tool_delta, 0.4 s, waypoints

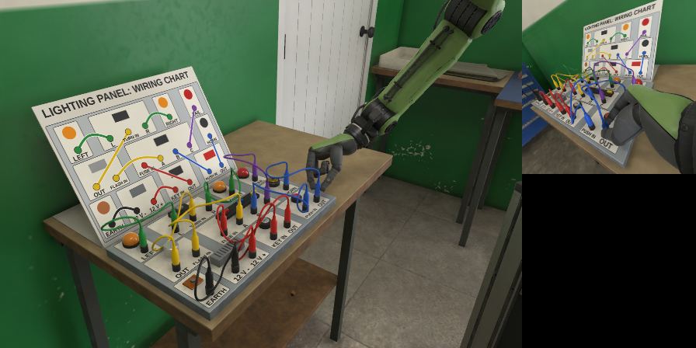R 133 452 802, -24 71 -67, -94 1 34, 1, tips 15 35 124, 17 56 125, 7 45 63, -10 43 55. Camera 1332, 0 47 88, 100 -1 0

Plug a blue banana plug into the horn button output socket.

R502500498500500499499t505526489i504474487m500500500r500500500
